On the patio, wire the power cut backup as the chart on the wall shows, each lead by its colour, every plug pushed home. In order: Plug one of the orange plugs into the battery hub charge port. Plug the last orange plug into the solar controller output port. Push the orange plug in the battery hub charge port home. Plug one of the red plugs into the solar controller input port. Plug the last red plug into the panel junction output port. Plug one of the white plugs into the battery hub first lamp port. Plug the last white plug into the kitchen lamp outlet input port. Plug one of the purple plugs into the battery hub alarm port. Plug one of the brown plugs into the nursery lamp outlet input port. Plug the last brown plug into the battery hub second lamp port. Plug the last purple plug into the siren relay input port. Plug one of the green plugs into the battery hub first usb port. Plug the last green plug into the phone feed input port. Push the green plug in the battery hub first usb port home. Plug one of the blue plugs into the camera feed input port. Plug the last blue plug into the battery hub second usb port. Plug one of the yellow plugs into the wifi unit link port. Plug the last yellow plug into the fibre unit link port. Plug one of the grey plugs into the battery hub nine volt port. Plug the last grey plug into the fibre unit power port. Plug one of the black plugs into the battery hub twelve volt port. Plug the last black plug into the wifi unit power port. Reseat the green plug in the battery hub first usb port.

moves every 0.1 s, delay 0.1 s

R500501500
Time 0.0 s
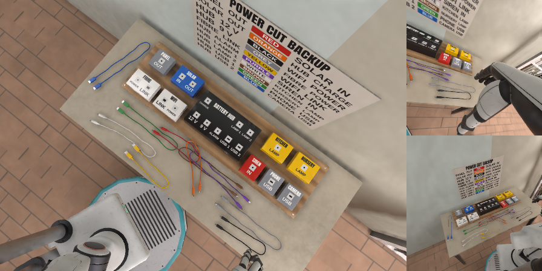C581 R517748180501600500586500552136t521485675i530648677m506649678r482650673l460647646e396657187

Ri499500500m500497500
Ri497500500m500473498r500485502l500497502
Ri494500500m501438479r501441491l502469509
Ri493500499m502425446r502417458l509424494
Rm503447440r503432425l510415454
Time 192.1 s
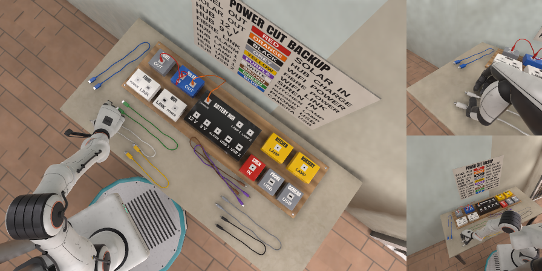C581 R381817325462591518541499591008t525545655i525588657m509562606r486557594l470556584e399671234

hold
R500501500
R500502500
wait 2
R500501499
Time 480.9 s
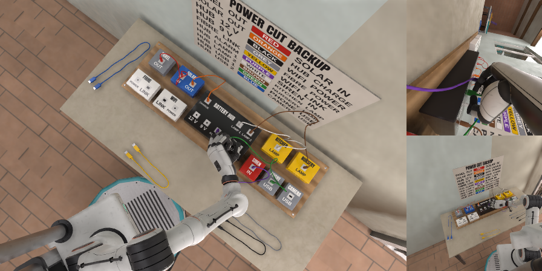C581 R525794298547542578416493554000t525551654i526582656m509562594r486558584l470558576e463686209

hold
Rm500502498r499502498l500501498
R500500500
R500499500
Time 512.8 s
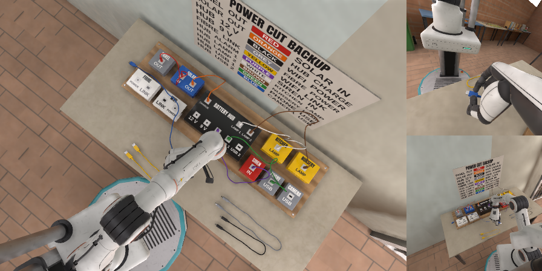C581 R471807256499594466400497495002t525550654i526583656m509564588r486561579l469559572e447684229

hold
hold
R500501500
R500500500
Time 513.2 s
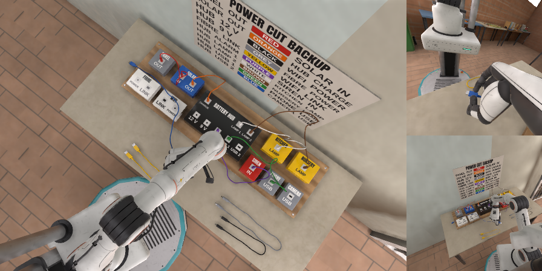C581 R471806256499594466400497495002t525550654i526583656m509564588r486561579l469559572e447683229

R498497503501499500500
R495493507502498499500
R491487513504496498500
R488481519505495498500
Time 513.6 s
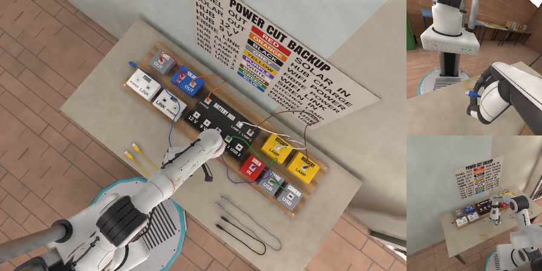C581 R470804258500595468400498493002t525550654i526583656m509564588r486561579l469559572e446682229

R486477523506495498500
R487476524507494497500t501506498i501495498m500500501
R487475525507494497500t501507497i501494497
R487474526508494498500t501508497i501493497
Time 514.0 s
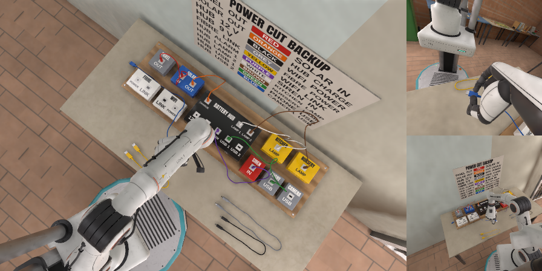C581 R465793269507597478401504484002t525550654i526582656m509564589r486561579l469559572e437676227

R486472527508493498500t501508496i501492496
R486472527508494497500t502509496i502491496
R486472527509494497500t502510496
R487472526509494498500
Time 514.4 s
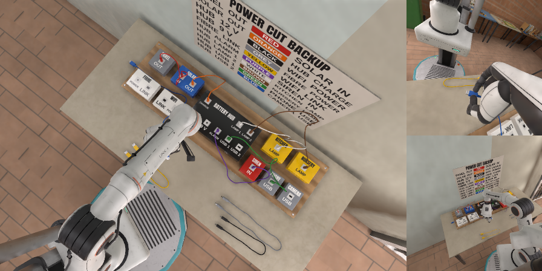C581 R459781281513599491404511475001t525551654i526582656m509564589r486561579l469559572e429671224

R486470525509495498500t501509496
R486470523509495498500
R486470522510495498500
R486470522510495499500
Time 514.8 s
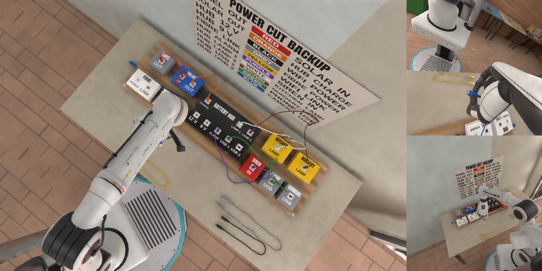C581 R453767293517598506407518469001t525551654i526582656m509564589r486561579l469559572e422667221

R488471520509496499500
R489472518508496499500
R489471518509496499500
R489469520510495499500
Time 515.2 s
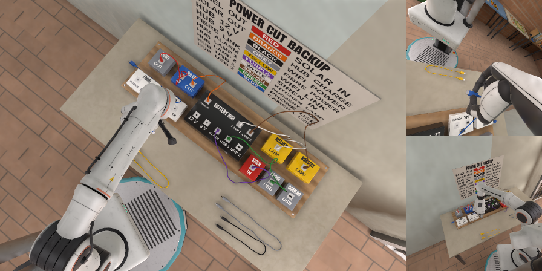C581 R448753303519596520409525466001t525551654i526582656m509564589r486561579l469559572e418664217

R489469521509495498500t501506497i501494497
R489469521509495498500t501507497i501492496
R488469521510495499500t501506497i501493497
R489468521510495499500t501507497
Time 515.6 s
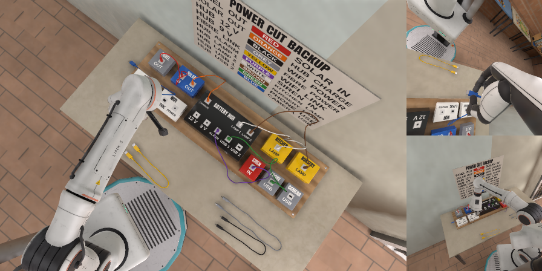C581 R443739313519592534413532463001t525551654i526582656m509564589r486561579l469559572e415663214

R489467520510496499500t500508496i501492496
R490468519510496499500t500505498i500495498m500500499
R492468517510496499500t500504498
R492468515509497499500t501505498
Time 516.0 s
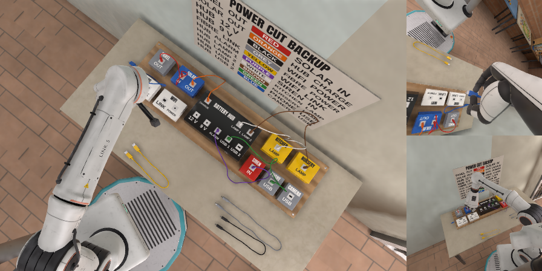C581 R438724323518586548416539463001t525551654i526582657m509564589r486561579l469559572e413662213

R493466513509497500500t501504498
R494464514510496499500i501496498
R494463515511496499500
R493464515511496499500m500500501
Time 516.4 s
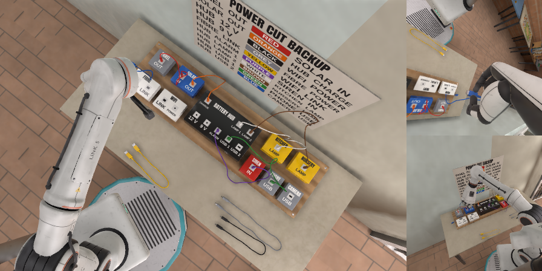C581 R435708330516578560418545464002t525550654i526582657m509564588r486561579l469559572e412662213

R494463515511497499500t501506498i501494497
R494464515511497499500t500505499i500495498
R495464511510497499500t500504498i500496498
R497465505510497499500t500505498i501495498
